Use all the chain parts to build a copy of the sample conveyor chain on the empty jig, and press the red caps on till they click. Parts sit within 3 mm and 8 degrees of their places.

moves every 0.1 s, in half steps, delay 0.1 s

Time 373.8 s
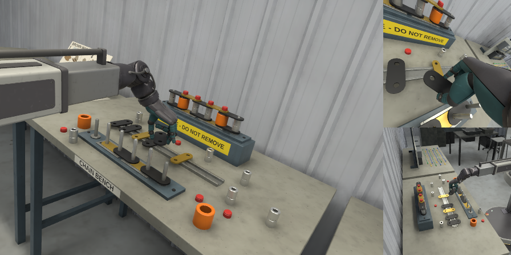C521 R487595462499600508597499523017t515518624i522572624m506528574r488569620l472585605e451547426

R394478528502452502500
R392478530500450502500
R392476530500450502500
R396478528502452502500
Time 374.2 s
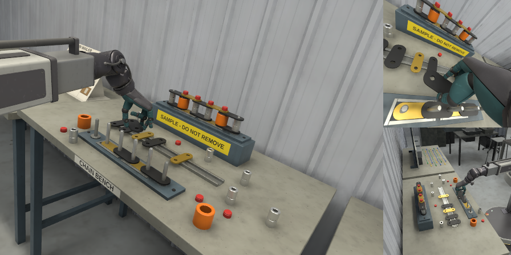C521 R464591469497600507583499556017t515518624i522572624m506528574r488569620l472585605e436544423

R402484526502456502500
R414490522500462502500
R434506518500466502500
R458522512500472502500
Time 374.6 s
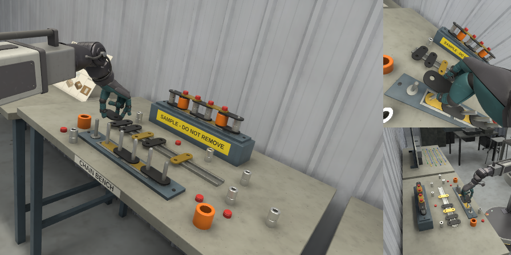C521 R444589473495600505562499578017t515518624i522572624m506528574r488569620l472585605e426543423

R480518508
R496506502500496504500
R502500500
hold
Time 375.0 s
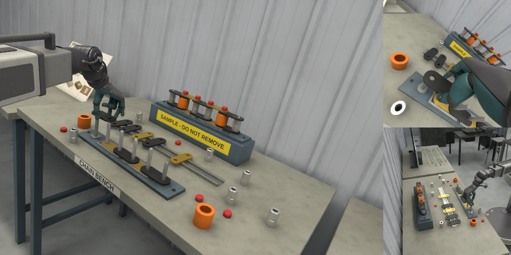C521 R441592474493600505557500582017t515518624i522572624m506528574r488569620l472585605e425545423

hold
hold
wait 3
R502504500502500502500
R502510502504500504500
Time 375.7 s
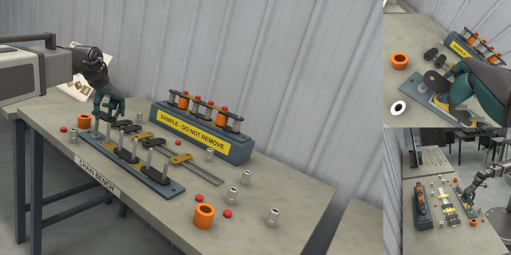C521 R441592474493600505557500582017t515518624i522572624m506528574r488569620l472585605e426545423

R502510502
R502508500
R502508498
R502508500
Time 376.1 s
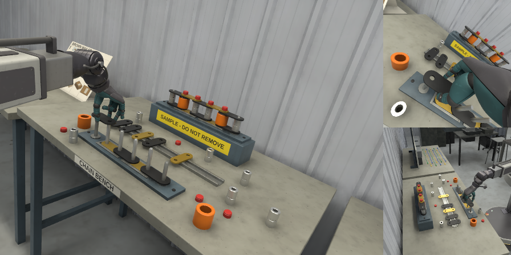C521 R441595475492599507557499582017t515518624i522572624m506528574r488569620l472585605e426547422

R502510500
R502512500
R502512500
R502514500
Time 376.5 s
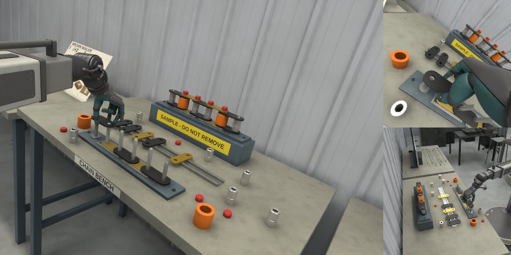C521 R441597475492599506557500582017t515518624i522572624m506528574r488568620l472585605e426549422

R502522500
R504532500
R504542500
R502548500
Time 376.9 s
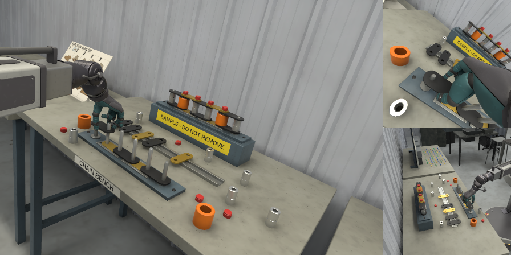C521 R441604475491599506557500582017t515518624i522572624m506528574r488568620l472585605e426555422

R502548500
R502540500
R504524500
R504512498
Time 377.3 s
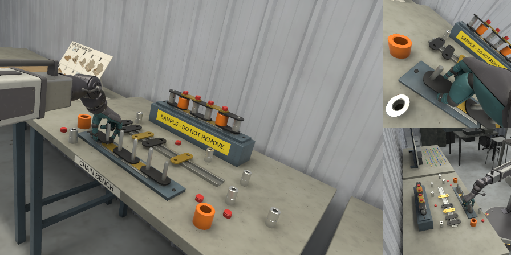C521 R441613475491599506557500582017t515518624i522572624m506528574r488568620l472585605e426562422

hold
R502500500
hold
hold
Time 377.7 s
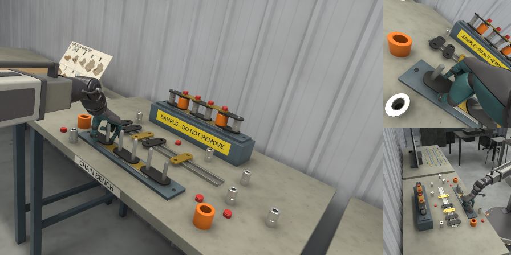C521 R441613475491599506557500582017t515518624i522572624m506528574r488568620l472585605e426563422

Rt500487499i500510500r500514500
Rt501482499i500515500r501514500
Rt502480498i500515499r502514500
R502502500t501488498i500508499r500510499
Rt499503499i499498500r499503499
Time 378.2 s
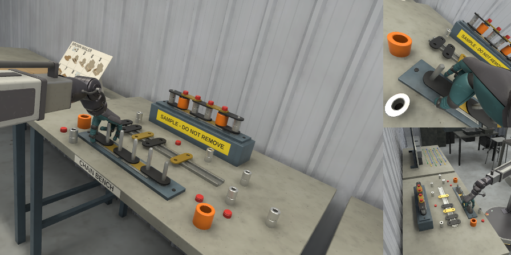C521 R441614475492599506557500582041t517501623i522586623m506528574r489582620l472585605e426563422

Rt498509500r498499500
Rt499510500i499496500r499497500
hold
hold
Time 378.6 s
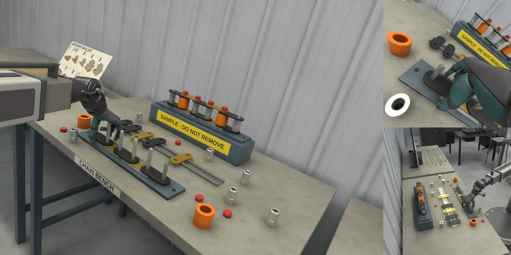C521 R441614475492599507557499582031t515509623i521582623m506528574r488583620l472585605e426563422

hold
Rt500501500
hold
R502494500
R502472500
R502446500
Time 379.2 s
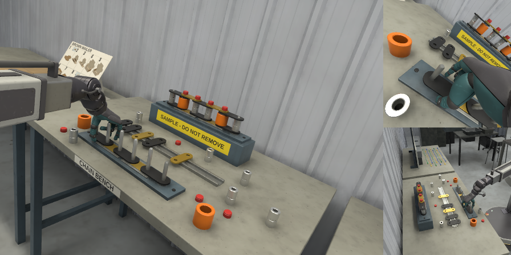C521 R441611475492599507557499582029t515511623i521581623m506528574r488582620l472585605e426561422

R502428498
R502428498
R502456500
R504484502
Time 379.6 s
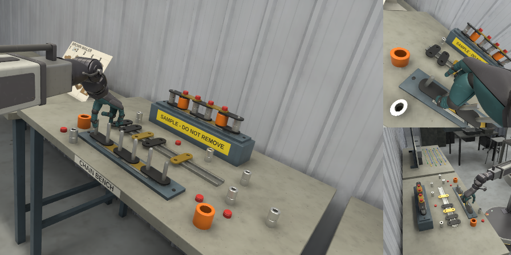C521 R441598475492599507557499582029t515511623i521581623m506528574r488582620l472585605e426550422

hold
hold
R502500498
hold
hold
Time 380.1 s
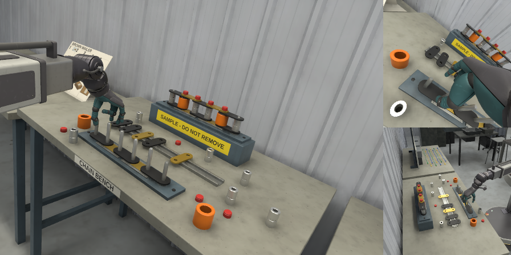C521 R441598475492599507557499582029t515511623i521581623m506528574r488582620l472585605e426550422

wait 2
Rt500499500i500501500m500500501
Rt500495500i501507499m500504513r500495499l500499500
Rt500487500i502515498m499524537r500478494l502486502
Rt500482500i502519497m500552547r502461479l505467495
Rt500484500i502516497m501569535r503457463l508455479
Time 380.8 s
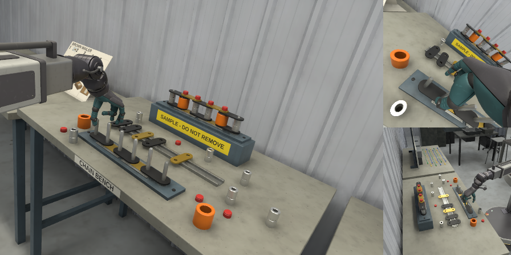C521 R441598475492599507557499582047t515503623i522591622m505539599r487569617l473578607e426550422

Rt500490499m501549514r504471466l508462466
Rm501532501r502486477l506479473
Rr501497492
Rr500499497l502499494
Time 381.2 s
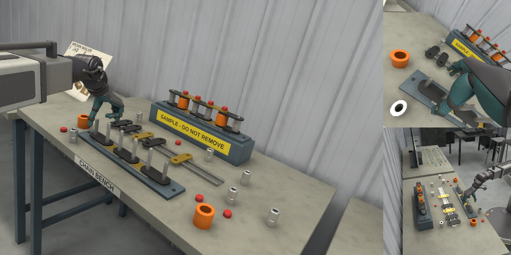C521 R441598475492599507557499582093t515490622i524603619m506601623r491532579l480534577e426550422

R498488498500488498500t500503500i500497501m500494499l502499494
R490470496498466498500t500507500i500494502m500489500
R478466494498450498500t500510500i500491503m500489500
R464478492498446496500t500511500i500490503m500491500
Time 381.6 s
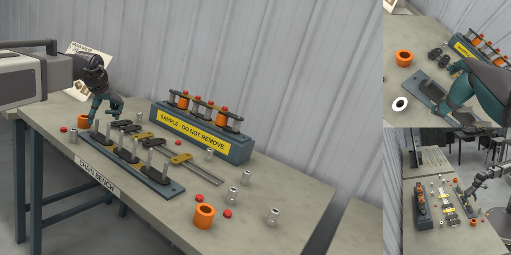C521 R439594474492600504543500590088t515495622i524600620m506596623r491531578l481532571e428546421

R454488488498444496500t500511500i500489502m500491500
R450496488500444496500t500511500i500490501m500496500
R450504488500444498500t500503500i500496501m500495500
R452510488500444498500t500501500i500497500
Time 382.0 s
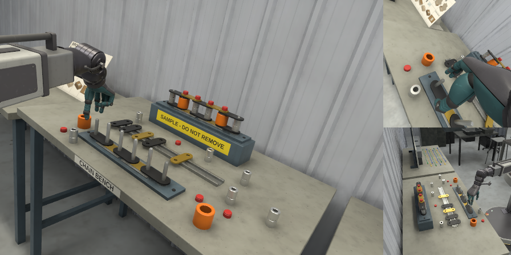C521 R429591472495600501503499600065t515508622i524587623m506588623r491531578l481532571e427544420

R454516488500444496500t499500500i500498500
R458524488500444496500t500502500
R468534490500444498500t500504500m500497500
R482544494502444498500t501516498i499492500m500491498r500499497l501499498
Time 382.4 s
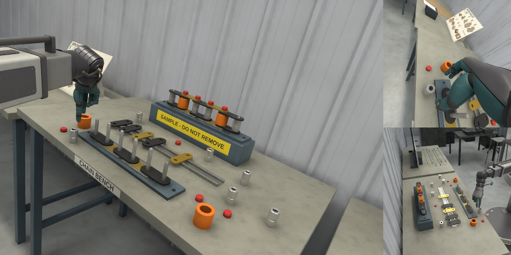C521 R419596469499600500462500592061t515509622i524584623m506585623r491531578l481532571e427548422

R492540498502456500500t500501500i500499500m500499500r500499500l501500500
R498520500500478500500i500501500m500502500r500500501
Rr500501501
hold
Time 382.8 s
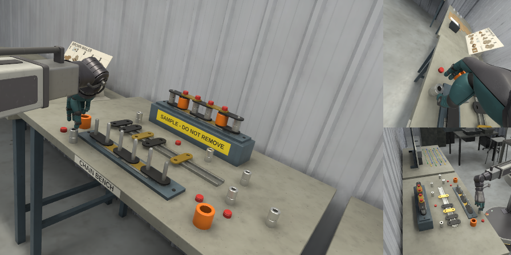C521 R417602469501600500440500580056t515512622i524583623m506583623r491531578l482532570e429552425

Ri500501500
hold
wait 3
R504526498t500503500i500497500m500497500
R504550496t500507500i500493500m500493500
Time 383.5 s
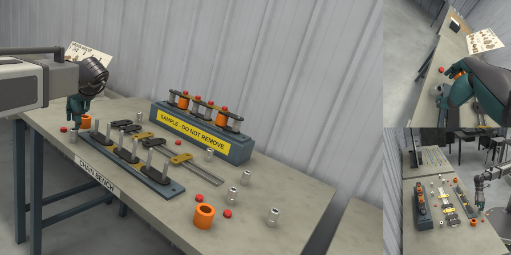C521 R417604469500600500440500580058t515511622i524584623m506584623r491532578l482532570e430554425

R504552496t500510500i500490500m500490500
R504542496500500502500t500510500i500489500m500489500
R502526496i500489500m500489500
Rt500505500i500489500m500489500
